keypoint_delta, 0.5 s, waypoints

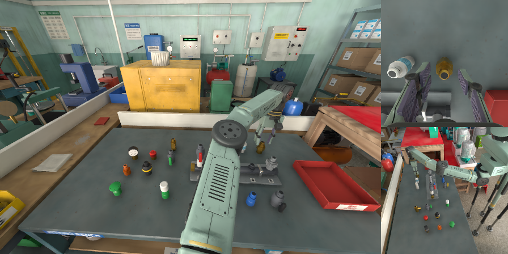R 369 434 555, -1 100 0, 100 1 -6, 50. Base. Camera 516, 0 54 84, 100 0 0

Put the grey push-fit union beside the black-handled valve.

R493438447488499501512499499 B500500500
